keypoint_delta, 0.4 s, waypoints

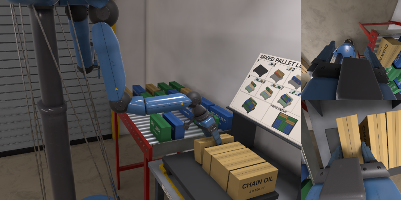R 300 581 1067, 49 87 -2, 35 -21 -91, 61. L -433 503 1878, 0 100 0, 99 0 14, 94. Base. Camera 687, 0 34 94, 100 -1 0

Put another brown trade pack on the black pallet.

R499492500502500496499502504 L500500500 B500500500
